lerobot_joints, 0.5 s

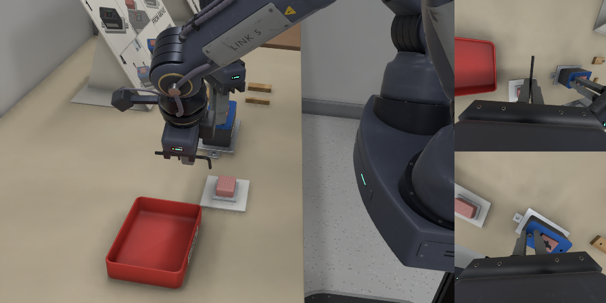R joints -17 44 7 97 -31 52 9, 463 -45 72, 0 0 -100, 58 -81 0, 15. L joints 1 36 1 97 6 46 -4, 490 130 88, 1 -42 -91, 0 -91 42, 4. Torso joints 537. Base. Camera 376 770 521, 6 -84 -54, -99 -12 6
{"right_j1.pos": -17.4, "right_j2.pos": 44.3, "right_j3.pos": 7.3, "right_j4.pos": 96.5, "right_j5.pos": -30.6, "right_j6.pos": 51.6, "right_j7.pos": 9.1, "right_grip.pos": 13, "left_j1.pos": 1.3, "left_j2.pos": 36.1, "left_j3.pos": 1.3, "left_j4.pos": 97.5, "left_j5.pos": 5.6, "left_j6.pos": 45.9, "left_j7.pos": -4.2, "left_grip.pos": 3, "t1.pos": 536.8, "forward.pos": 0.0, "left.pos": 0.0, "turn_left.pos": 0.0}

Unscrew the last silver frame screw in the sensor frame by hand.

{"right_j1.pos": -27.0, "right_j2.pos": 44.4, "right_j3.pos": -6.1, "right_j4.pos": 96.2, "right_j5.pos": -19.1, "right_j6.pos": 49.0, "right_j7.pos": 60.3, "right_grip.pos": 13, "left_j1.pos": 1.3, "left_j2.pos": 36.1, "left_j3.pos": 1.3, "left_j4.pos": 97.5, "left_j5.pos": 5.6, "left_j6.pos": 45.8, "left_j7.pos": -4.3, "left_grip.pos": 0, "t1.pos": 536.9, "forward.pos": 0.1, "left.pos": -0.1, "turn_left.pos": 0.0}
